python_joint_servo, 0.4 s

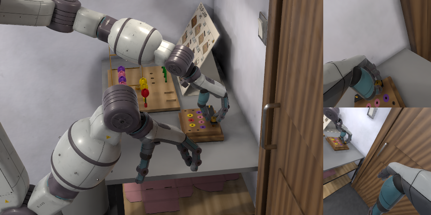R joints 20 0 31 137 15 -112 -22, 469 -377 257, 0 0 -100, 100 0 0, 119, tips 21 -13 152, 30 130 154, 6 130 155. L joints 80 25 -94 68 52 -41 40, 859 59 81, 0 2 -100, -95 33 0, 12, tips 22 -42 152, 34 -76 154, 9 -73 153. Torso joints 554. Base. Camera 8 -1395 1068, 36 80 -49, 90 -42 -3
right.servo_j([0.341, -0.003, 0.541, 2.392, 0.260, -1.956, -0.390])
right.gripper.move(0.119)
right.move_thumb(0.021, -0.013, 0.152)
right.move_index(0.030, 0.130, 0.154)
right.move_middle(0.006, 0.130, 0.155)
left.servo_j([1.396, 0.442, -1.635, 1.182, 0.909, -0.714, 0.702])
left.gripper.move(0.012)
left.move_thumb(0.022, -0.042, 0.152)
left.move_index(0.034, -0.076, 0.154)
left.move_middle(0.009, -0.073, 0.153)
torso.move(0.554)
base.move(0.000, 0.000, 0.000)

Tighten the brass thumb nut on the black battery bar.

right.servo_j([0.342, -0.002, 0.540, 2.393, 0.259, -1.957, -0.389])
left.servo_j([1.387, 0.432, -1.592, 1.046, 1.464, -0.615, -0.163])
left.gripper.move(0.000)
left.move_thumb(0.022, -0.059, 0.146)
left.move_index(0.032, -0.065, 0.150)
left.move_middle(0.008, -0.064, 0.149)
